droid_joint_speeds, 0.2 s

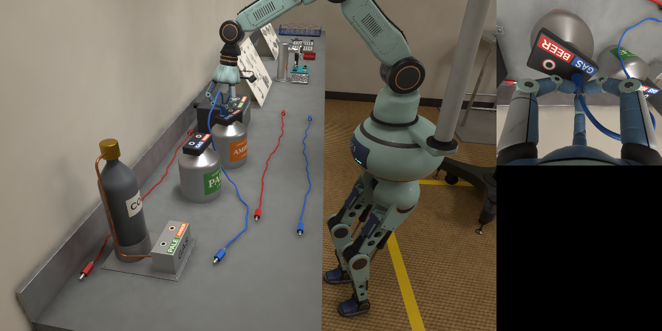R joints 10 34 83 15 52 -74, 602 -55 1045, 17 16 -97, 54 81 23, 13, tips 0 -15 131, 12 8 130, -12 8 131. Torso joints 316. Base. Camera 687 1077 1516, -13 -84 -53, -99 15 1

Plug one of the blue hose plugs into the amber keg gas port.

[0.00, 0.01, 0.00, 0.00, -0.01, -0.01, 1.00, 0.000, 0.000, 0.000, 0.007, 0.001, 0.005, -0.010, -0.003, 0.005, 0.000, 0.000, 0.000, 0.00]
